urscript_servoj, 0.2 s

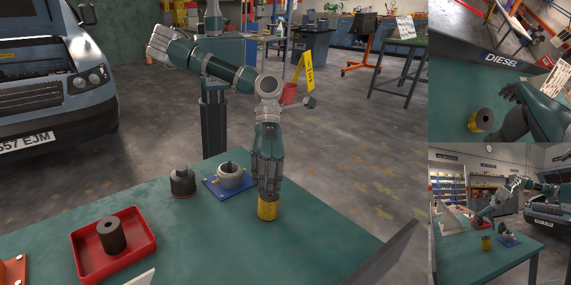R joints 107 4 -117 70 -104 65 -95, 677 68 137, 0 0 -100, 98 -22 0, 86, tips 15 -3 124, 22 97 125, 4 97 125, -13 98 122, -27 94 107. Torso joints 681. Base. Camera 1160 -119 531, -86 8 -50, 11 99 -3
servoj([1.8632, 0.0778, -2.0434, 1.2270, -1.8095, 1.1329, -1.6562])
rq_move(27)
set_thumb([0.015, -0.003, 0.124])
set_index([0.022, 0.097, 0.125])
set_middle([0.004, 0.097, 0.125])
set_ring([-0.013, 0.098, 0.122])
set_little([-0.027, 0.094, 0.107])
set_torso([0.681])
set_base([0.000, 0.000, 0.0000])

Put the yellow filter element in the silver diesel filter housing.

servoj([1.8612, 0.0687, -2.0413, 1.2223, -1.8100, 1.1346, -1.6525])
set_index([0.021, 0.097, 0.125])
set_little([-0.028, 0.097, 0.106])
set_base([0.000, 0.000, -0.0002])
